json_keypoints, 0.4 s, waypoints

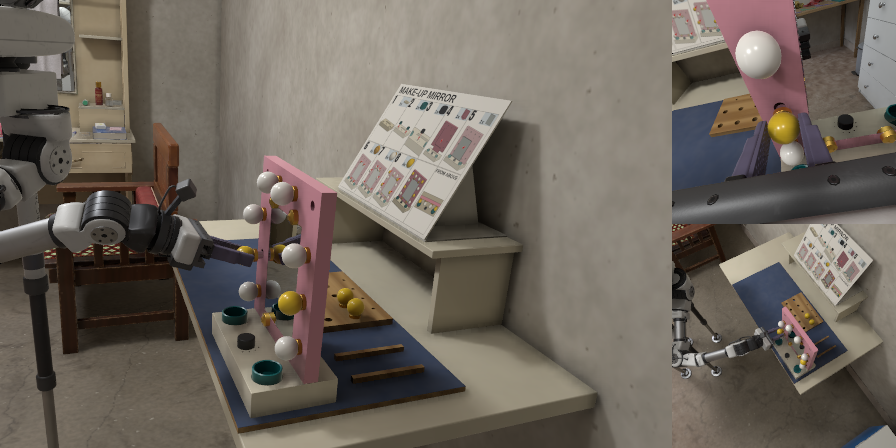R 734 -270 166, 84 43 -34, 46 -89 0, 32. Base. Camera 909 -1170 501, -2 96 -28, 100 4 7
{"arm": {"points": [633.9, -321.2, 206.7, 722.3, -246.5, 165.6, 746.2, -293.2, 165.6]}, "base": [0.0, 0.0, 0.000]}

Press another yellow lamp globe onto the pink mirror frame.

{"arm": {"points": [641.0, -317.0, 206.4, 731.4, -246.0, 165.5, 751.6, -285.6, 165.6]}, "base": [0.0, -0.1, 0.000]}
